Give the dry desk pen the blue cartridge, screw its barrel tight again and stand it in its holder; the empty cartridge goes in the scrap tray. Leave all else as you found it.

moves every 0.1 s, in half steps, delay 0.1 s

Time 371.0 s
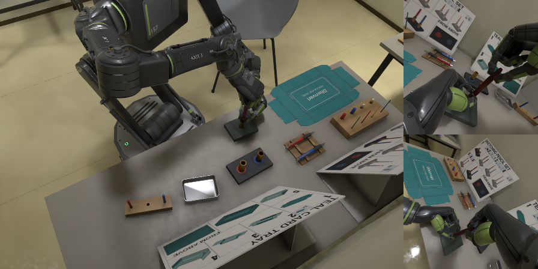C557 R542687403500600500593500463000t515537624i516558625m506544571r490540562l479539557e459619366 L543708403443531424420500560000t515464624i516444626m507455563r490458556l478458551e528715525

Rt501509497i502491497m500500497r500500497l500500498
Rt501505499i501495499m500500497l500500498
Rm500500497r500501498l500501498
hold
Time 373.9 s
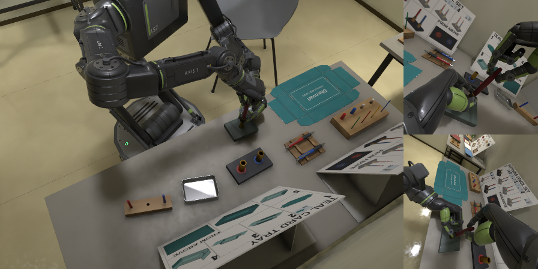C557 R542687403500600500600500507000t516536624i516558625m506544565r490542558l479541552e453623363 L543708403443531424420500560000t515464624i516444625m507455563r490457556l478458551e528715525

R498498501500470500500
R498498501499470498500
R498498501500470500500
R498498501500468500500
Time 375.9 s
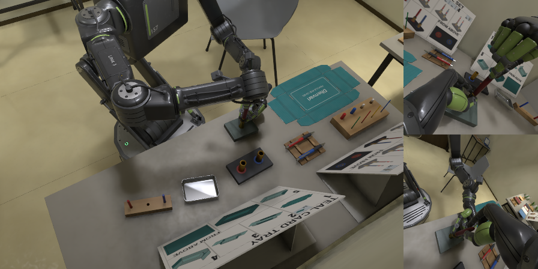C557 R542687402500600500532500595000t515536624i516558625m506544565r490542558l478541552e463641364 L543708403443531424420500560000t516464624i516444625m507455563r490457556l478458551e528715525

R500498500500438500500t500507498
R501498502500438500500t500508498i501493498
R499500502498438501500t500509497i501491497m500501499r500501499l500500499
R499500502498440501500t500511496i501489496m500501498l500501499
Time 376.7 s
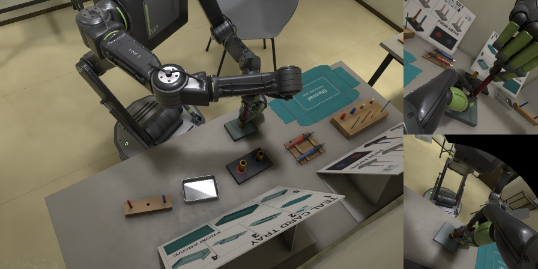C557 R542687402500600501447499585000t515537624i516557625m506545563r490543556l478542551e485643379 L543708403443531424420500560000t516464624i516444625m507455563r490457556l478458551e528715525

R500498500498460501500t502513495i502488495
R498498501499468498500t502511496i502490496
R498498501499470498500t501507498i501494498
R498498501500472500500t500505499i500495499m500500501l501500501
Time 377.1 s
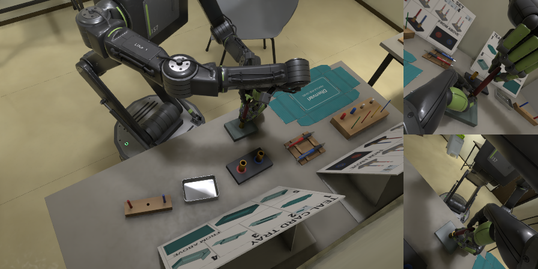C557 R542687402500600501424499565000t515537624i516557625m506545563r490543556l478542551e490641386 L543708403443531424420500560000t516464624i516444625m507455563r490457556l478458551e528715525

R498498501500472500500r500499501
R498498501500472500500m500499502
R498498501500472500500i501494498r500499501l501499501
R498498501500478500500
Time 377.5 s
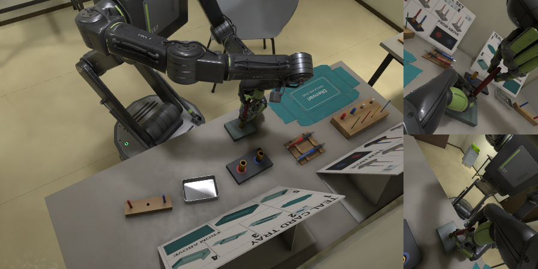C557 R542687402499600501412499547000t515536624i516558625m506545564r490543557l478542552e493634391 L543708403443531424420500560000t516464624i516444625m507455563r490457556l478458551e528715525

R498498501498488499500
hold
R496498499500500500500
hold
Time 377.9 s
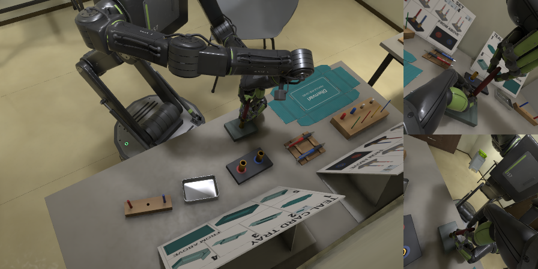C557 R542687402500600500408500540000t515536624i516558625m506544565r490542557l479541552e494632394 L543708403443531424420500560000t516464624i516444625m507455563r490457556l478458551e528715525

R498498501
R498496501
Re501492504
hold
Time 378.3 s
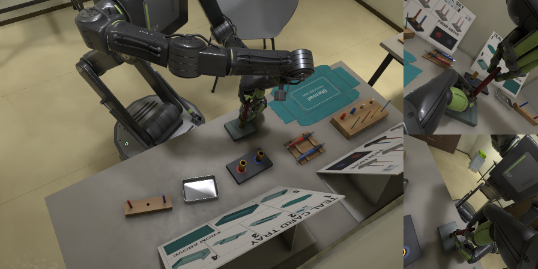C557 R542687402500600500408499540000t515536624i516558625m506544565r490542557l479541552e494632394 L543708403443531424420500560000t516464624i516444625m507455563r490457556l478458551e528715525

R498496501
R498496501
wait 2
R496494501
hold
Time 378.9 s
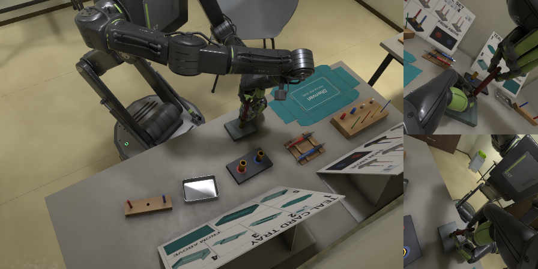C557 R542686402500600500408499540000t515536624i516558625m506544565r490542557l479541552e494631394 L543708403443531424420500560000t516464624i516444625m507455563r490457556l478458551e528715525

R498498501t501508498i501494498 L498498501
Rt500509497i501493498m500500499
Ri501492497m500501499r500501499l500501499
hold
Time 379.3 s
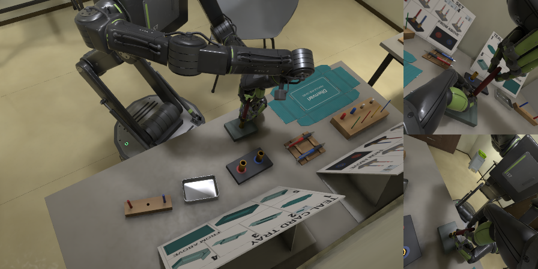C557 R542686402500600500408499540000t515537624i516558625m507544564r490542557l479541552e494631394 L543708403443531424420500560000t516464624i516444625m507455563r490457556l478458551e528715525

Rm500501499 Lt501483494
hold
Rt501507498i501494498r500500499
Rm500499501r500499500
Rl500500501
Rr500500501
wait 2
R496500501
hold
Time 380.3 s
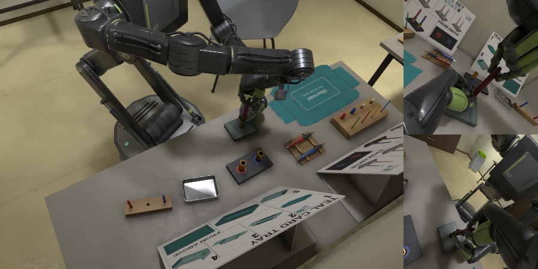C557 R542686402500600500408499540000t515536624i516558625m507544564r490543557l478542552e494631394 L543708403443531424420500560000t516464624i516444625m507455563r490457556l478458551e528715525

hold
R498498499
hold
hold
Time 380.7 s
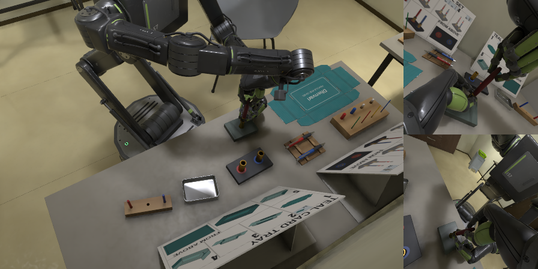C557 R542687402500600500408500540000t515536624i516558625m507544564r490543557l478542552e494631394 L543708403443531424420500560000t515464624i516444625m507455563r490457556l478458551e528715525

Rt501506499i501495499m500500501
Rt500502499i500498499
Rt500499500i500501500m500500499
Rt500497500i500502500m500500499
Ri500502500
hold
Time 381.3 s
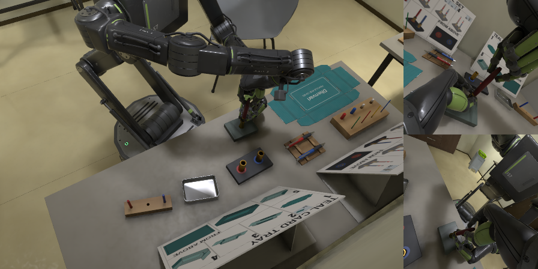C557 R542687402500600500408500540002t515534624i516560625m507544564r490543557l478542552e494631394 L543708403443531424420500560000t515464624i516444625m507455563r490457556l478458551e528715525

hold
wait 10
R496498499
hold
R498498499t500499500m500500502r500500502l500499501
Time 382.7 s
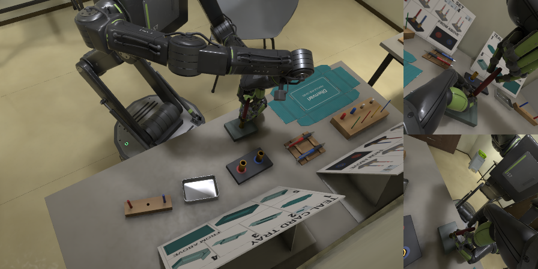C557 R542687402500600500408499540004t515534624i516561625m507544564r490543557l478542552e494631393 L543708403443531424420500560000t515464624i516444625m507455563r490457556l478458551e528715525

Rm500497504l501497503 Lt502482493
Rt500504500i500498500m500499510r500497508l501498507
Rt500505500i500496500
Rt500505500l500500504
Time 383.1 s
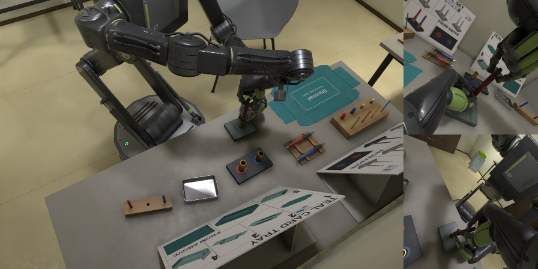C557 R542687402500600500408500540003t515534624i516561625m507542569r490542561l479539555e494631393 L543708403443531424420500560000t515464624i516444625m507455563r490457556l478458551e528715525

Rt500505500i500496500r500500502
Rt500503499i500498499
Rt501506498i501494498m500500498r500501498l500500499
Rt501507497i501493497m500500497r500500497l501500497
Rt501508498i501492498m500500497r500500497
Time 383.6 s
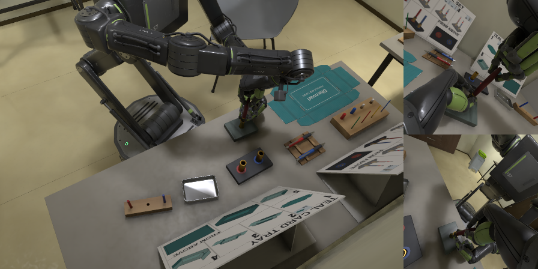C557 R542687402500600500408500540000t515538624i516558625m507543573r490540565l479539559e494631393 L543708403443531424420500560000t515464624i516444625m507455563r490457556l478458551e528715525

Rm500500497r500500497l501501497
Rm500500497r500500497
Rt501509497i502492497m500500497r500500497l500500498
Ri502491497m500500497r500500497l500500498
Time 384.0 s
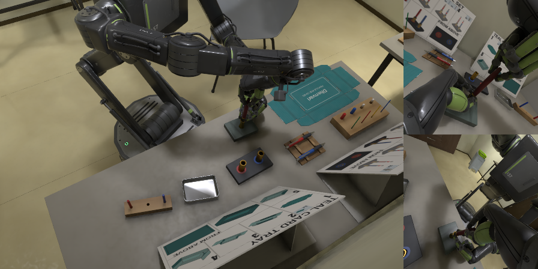C557 R542687402500600500408499540000t515539625i516557625m507544569r490540561l479540555e494631393 L543708403443531424420500560000t515464624i516444625m507455563r490457556l478458551e528715525

Rt501510497m500500497l500500498
Rm500500497r500501497l500501498
Rt500508497i500493497m500500497l500501498
Rt500509497i500492497
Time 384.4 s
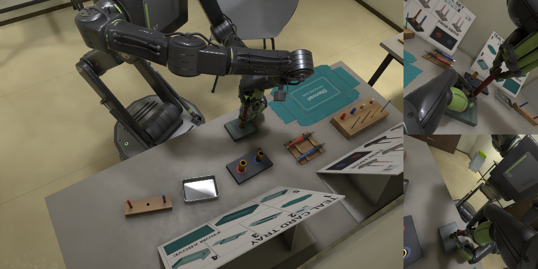C557 R542687402500600500408500540000t516542624i517553624m507544566r490541558l479540553e494631393 L543708403443531424420500560000t515464624i516445625m507455563r490457556l478458551e528715525

Rt500510496i501491496m500501498r499501499l500501499
Rt499497501i499502501m500500504r500500504l500499503
Ri500499501m499500510r500499509l500498508 Lt504482494i503517493
hold
R498498501i500497500
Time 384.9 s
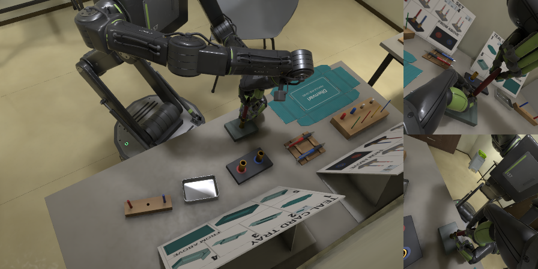C557 R542687402500600500408500540000t515541624i516554625m507543568r490540561l479540555e494631393 L543708403443531424420500560000t515464624i516444625m507455563r490457556l478458551e528715525

Rt500504499i500498499
Rt501509497i501494497m500500498r500500498l500500498
Rt501514495i502490495m500500497r500500497l501500497
Ri502490496
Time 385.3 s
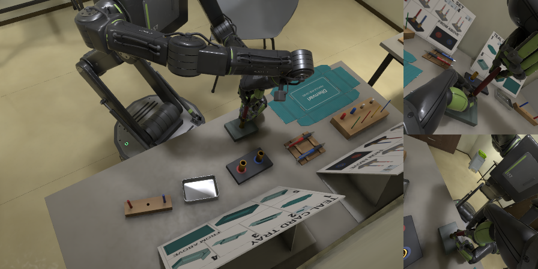C557 R542686402500600500408500540000t515540624i517552625m506544573r490540565l478539559e494631393 L543708403443531424420500560000t516464624i517444625m507455563r490457556l478458551e528715525

R496498501m500500497r500500497l501501497
Rm500500497r500500497
Rm500500497l500500498
Rm500500497r500500497l500500498
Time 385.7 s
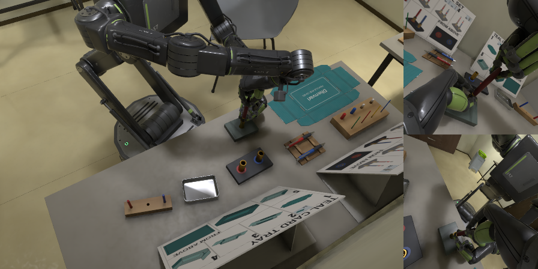C557 R542687402500600500408500540000t516542624i517552625m506544569r490540561l479540555e494631393 L543708403443531424420500560000t516464624i517444625m507455563r490457556l478458551e528715525

Rm500500497l500500498
Rm500500497r500501497l500501498
Rm501500497l500501498
hold
